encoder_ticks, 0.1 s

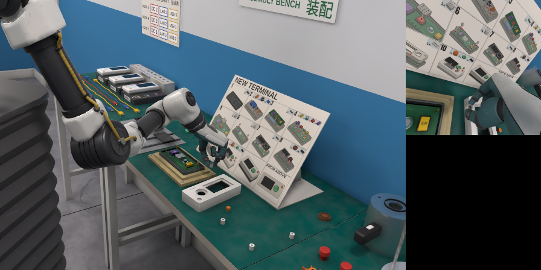R joints 4 21 85 -13 -73 66, 426 -458 67, 0 0 -100, 47 -88 0, 1, tips 15 34 124, 16 56 126, 7 44 67, -10 41 60, -21 40 55. Torso joints 458. Base. Camera -598 -696 625, 88 23 -41, 28 -96 5
2098,2284,3016,1904,1222,2795,1,15,34,124,16,56,126,7,44,67,-10,41,60,-21,40,55,458,0,0,2048

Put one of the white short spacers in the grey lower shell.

2197,2172,2936,1778,1172,2839,0,16,40,123,17,51,124,7,44,67,-10,41,60,-20,40,55,458,0,0,2048
